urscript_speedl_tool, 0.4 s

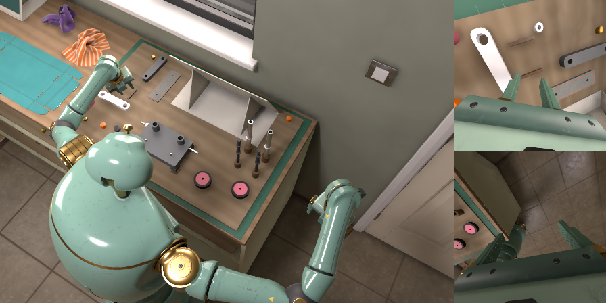R 303 1191 410, 0 100 0, 69 0 -72, 110. L -419 1377 1060, 10 96 27, 86 -22 45, 40. Base. Camera 2248, 0 88 48, 100 0 0

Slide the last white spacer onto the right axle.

speedl(in_tool([0.000, 0.000, 0.000, 0.00, 0.00, 0.00]), a=5) # right
rq_move(0) # right
speedl(in_tool([0.093, 0.007, 0.021, 0.00, 0.62, 0.36]), a=5) # left
rq_move(163) # left
set_base([0.000, 0.000, 0.000])
